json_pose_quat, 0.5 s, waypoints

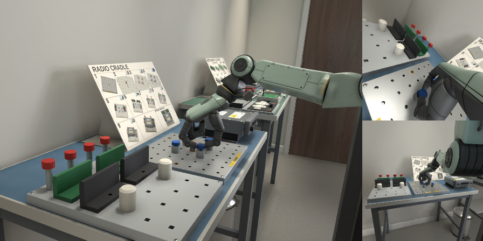R 310 -324 867, -3 1 -100, 90 -43 -3, 10, tips 23 35 129, 24 75 130, 8 54 75, -13 51 68. Base. Camera 737 384 1157, -44 -87 -24, -90 44 5
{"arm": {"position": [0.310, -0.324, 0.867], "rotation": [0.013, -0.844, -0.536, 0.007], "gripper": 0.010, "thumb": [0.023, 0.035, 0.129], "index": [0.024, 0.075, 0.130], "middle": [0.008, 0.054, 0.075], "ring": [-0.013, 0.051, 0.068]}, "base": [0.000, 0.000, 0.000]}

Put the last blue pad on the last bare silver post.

{"arm": {"position": [0.310, -0.324, 0.863], "gripper": 0.000, "thumb": [0.022, 0.037, 0.128], "index": [0.025, 0.071, 0.129], "ring": [-0.013, 0.052, 0.068]}}
